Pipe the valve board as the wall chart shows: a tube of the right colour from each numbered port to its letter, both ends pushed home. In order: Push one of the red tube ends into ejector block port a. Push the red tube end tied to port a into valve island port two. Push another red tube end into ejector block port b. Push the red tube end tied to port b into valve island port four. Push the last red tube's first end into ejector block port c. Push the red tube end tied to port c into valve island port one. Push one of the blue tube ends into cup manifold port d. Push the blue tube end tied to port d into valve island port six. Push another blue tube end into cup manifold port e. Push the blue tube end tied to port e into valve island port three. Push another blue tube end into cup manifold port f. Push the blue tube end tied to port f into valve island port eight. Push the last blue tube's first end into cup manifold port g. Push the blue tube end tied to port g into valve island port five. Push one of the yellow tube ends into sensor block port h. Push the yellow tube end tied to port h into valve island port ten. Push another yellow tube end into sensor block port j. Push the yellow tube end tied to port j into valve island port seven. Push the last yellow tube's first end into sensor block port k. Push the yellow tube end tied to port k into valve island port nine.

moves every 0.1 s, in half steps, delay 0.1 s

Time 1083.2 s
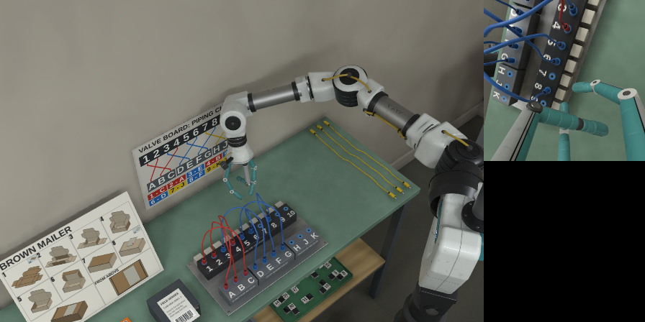C548 R499852532512596474457529586049t500553654i517510700m483510700e578765565

B485479501
hold
hold
hold
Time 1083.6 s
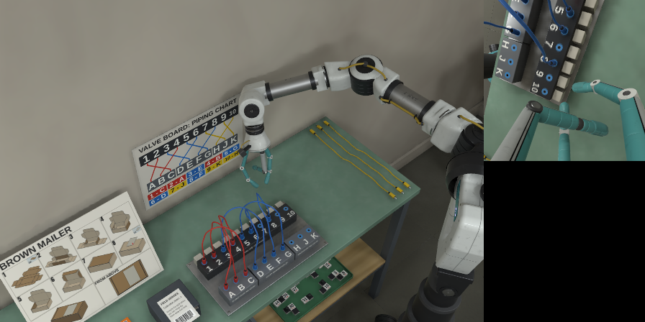C548 R509852541512595473457530585049t500553654i517510700m483510700e585765571

hold
hold
hold
hold
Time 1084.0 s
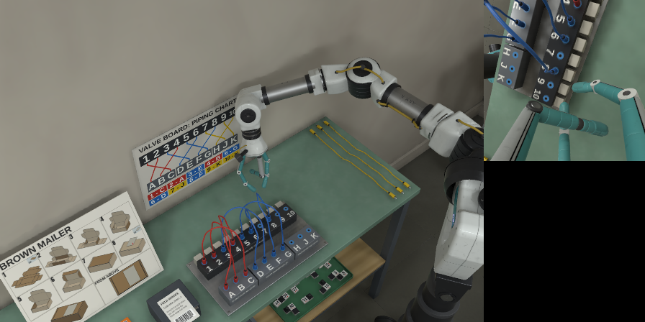C548 R508852538513596474457529586049t500553654i517510700m483510700e586765571

hold
hold
hold
R515482504506510494500
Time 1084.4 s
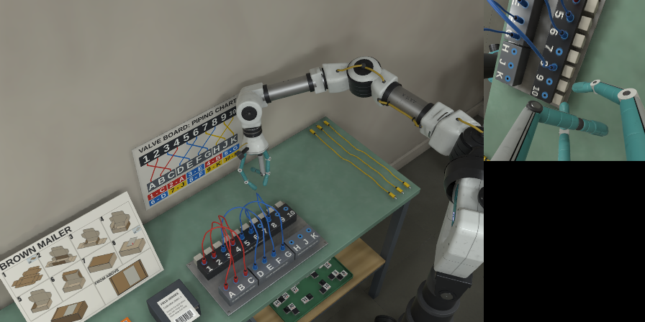C548 R508852540512596473457529585049t500553654i517510700m483510700e586765572

R532468512510520486500
R562470517515534476500
R585484513520544468500
R603502511524556460500
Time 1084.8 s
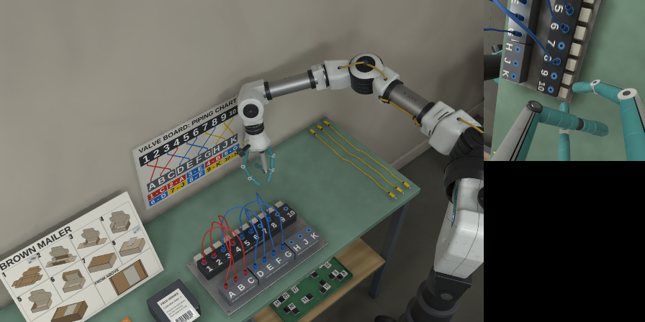C548 R514848542518596477471528592049t500553654i517510700m483510700e589761574

R610510511527562458500
R610514511530566454500e520488513
R607514513530568451500
R601514512530568451500
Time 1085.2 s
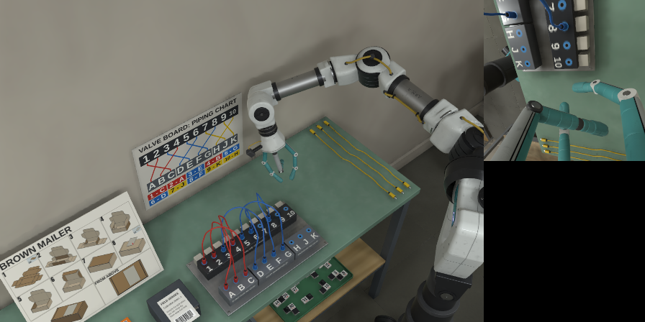C548 R531850544531593482506517598049t500553654i517510700m483510700e593759576

R598514514530568451500
R596516515530568451500
R596516515530568451500
R594518515528568452500
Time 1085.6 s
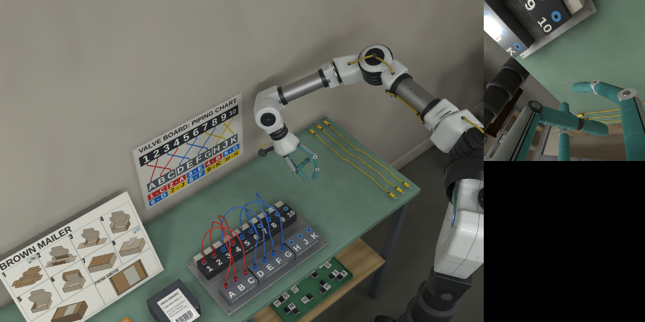C548 R551852547551584480550489586049t500553654i517510700m483510700e597760579

R593518517528566452500e534536523
R594520519530566451500
R596520518530568451500
R598522517531568453500e556536530
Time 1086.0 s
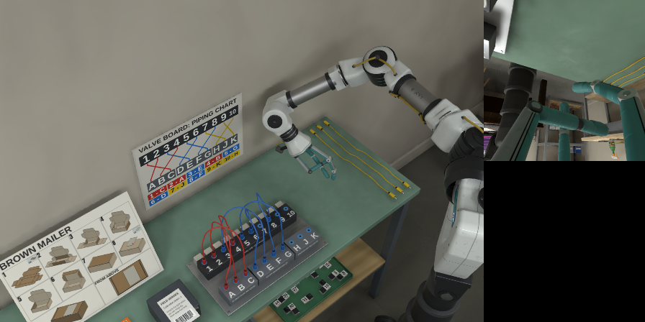C548 R566855550563573472570463561049t500553654i517510700m483510700e602764582

R600522517531568453500e568546534
R603526521528566452500e579538532
R605528521528568452500e589544532
R611530522528568452500e599538530
